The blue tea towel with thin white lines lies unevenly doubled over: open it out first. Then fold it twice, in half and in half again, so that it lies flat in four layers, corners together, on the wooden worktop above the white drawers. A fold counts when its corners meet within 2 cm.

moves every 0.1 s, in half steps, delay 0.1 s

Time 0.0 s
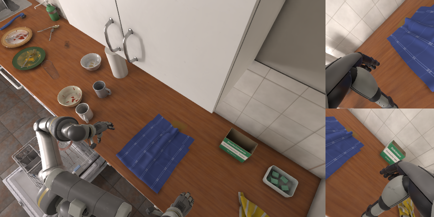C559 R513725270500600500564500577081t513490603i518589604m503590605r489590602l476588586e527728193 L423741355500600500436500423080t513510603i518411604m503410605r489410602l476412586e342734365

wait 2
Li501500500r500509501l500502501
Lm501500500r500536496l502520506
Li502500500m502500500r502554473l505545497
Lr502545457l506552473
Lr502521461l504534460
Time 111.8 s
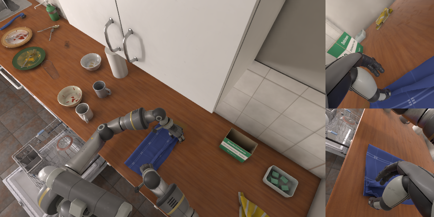C559 R475768308505599487458514590036t512515604i520563605m505564605r492534555l482533550e535740238 L517768358510599493415512552035t512485604i520437606m505436605r492467555l482467550e420746361

L500498500
R502498500
R510494495500504500500 L500502504
R519490489502510500500 L501504508500498500500
R533482482504518502500 L501504510500496500500
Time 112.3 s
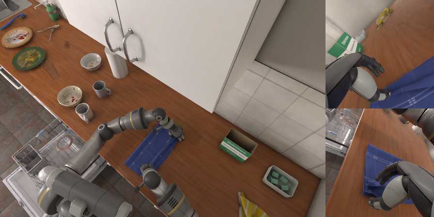C559 R476767308505599487459514590036t512515604i520563605m505564605r492534555l482533550e535740237 L517768359510599493415512552035t512485604i520437606m505436605r492467555l482467550e420746361

R546476475504524502500 L501506512
R556472470506528500500 L501508512500498500500
R564472465506532500500 L501508510502496500500
R569472461506532502500 L501508508
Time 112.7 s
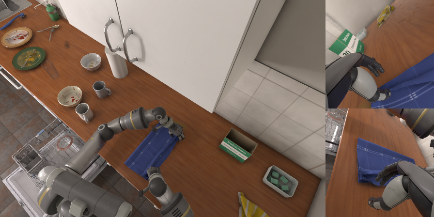C559 R485762303503599490475510596036t512515604i520563605m505564605r492534555l482533550e535739224 L517770361510599493414512550035t512485604i520437606m505436605r492467555l482467550e420747361

R571472461506532502500e486492415 L502508506
R577474460506532500500 L502510504
R579476458506530500500 L502510500
R575478458506528500500 L500510500
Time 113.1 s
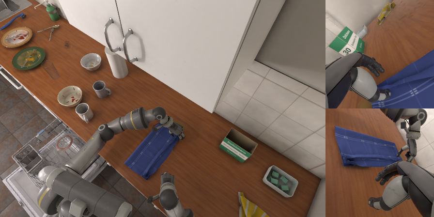C559 R501756294500600495499505600036t512515604i520563605m505564605r492534555l482533550e532738206 L517772362511599495413512549035t512485604i520437606m505436605r492467555l482467550e420747361

R569482463504526500500 L502510500
R560486470504520498500 L500508502
R548490474502516498500 L502508500
R533492482502512500500
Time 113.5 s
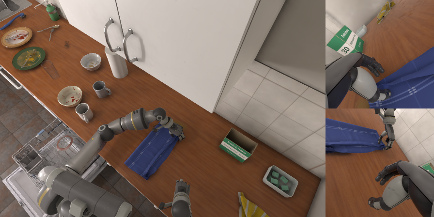C559 R517752286500600499518501598036t512515604i520563605m505564605r492534555l482533550e528739193 L517774362510599494413512549035t512485604i520437606m505436605r492467555l482467550e420749361

R521494490502508500500 L500502500
R510498495
hold
R500500500
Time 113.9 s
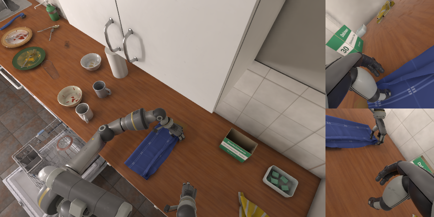C559 R522751283500600500525500597036t512515604i520563605m505564605r492534555l482533550e526739189 L518774362511599494413512549035t512485604i520437606m505436605r492467555l482467550e420749361

hold
L502500498
L503502486498500500500
L504502472e496498502
L502502466
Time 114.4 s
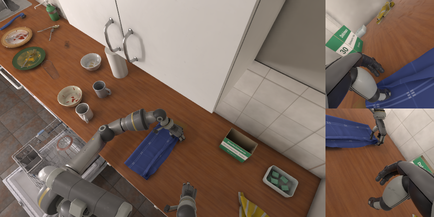C559 R522751283500600500525500597036t512515604i520563605m505564605r492534555l482533550e526739189 L518775360510599494413512548035t512485604i520437606m505436605r492467555l482467550e420749361

L498500466
L492502467
L488502467
L484500467
